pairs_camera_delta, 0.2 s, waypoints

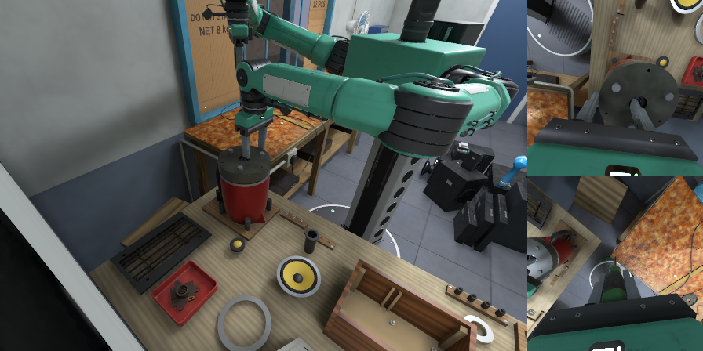R -85 -377 815, -3 79 61, -22 -60 77, 29. L -28 -78 703, -4 79 61, -62 46 -64, 59. Base. Camera 602, 4 -79 -61

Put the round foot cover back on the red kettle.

R: position x=+0 y=+0 z=+0 grip=-29 | L: position x=+0 y=+2 z=+2 grip=-10 | base forward=+0 left=+0 turn_left=+0.0
